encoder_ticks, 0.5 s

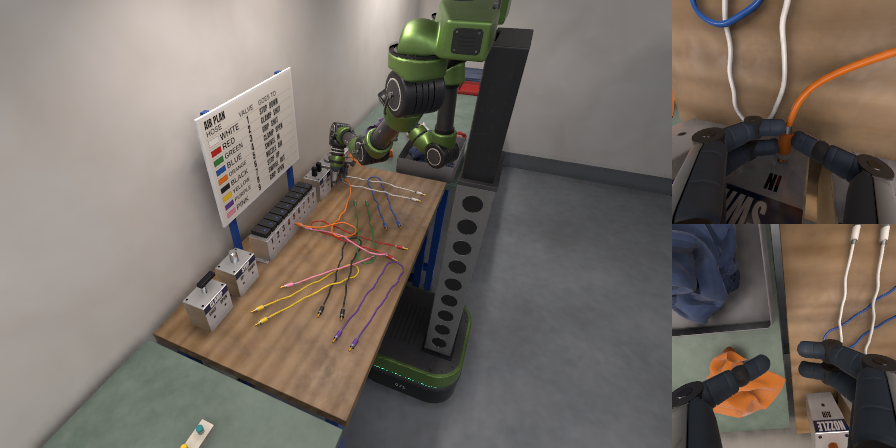R joints 28 -12 133 -38 -101 -134, 298 -422 173, -10 0 -100, 0 100 0, 26, tips 0 -22 130, 12 21 131, -12 21 131. L joints -47 36 48 -17 -101 -46, 481 -200 37, -1 -27 -96, 3 96 -27, 7, tips 0 15 128, 12 -6 130, -12 -11 130. Torso joints 707. Base. Camera -146 1180 969, 34 -71 -62, -91 -41 -3
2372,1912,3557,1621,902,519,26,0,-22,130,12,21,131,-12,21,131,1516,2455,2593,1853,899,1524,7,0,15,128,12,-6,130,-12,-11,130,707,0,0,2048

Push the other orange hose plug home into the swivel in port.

2368,1915,3554,1618,900,520,27,0,-22,130,12,22,131,-12,22,131,1526,2473,2564,1852,915,1522,0,0,2,120,12,3,124,-12,1,124,707,0,0,2048
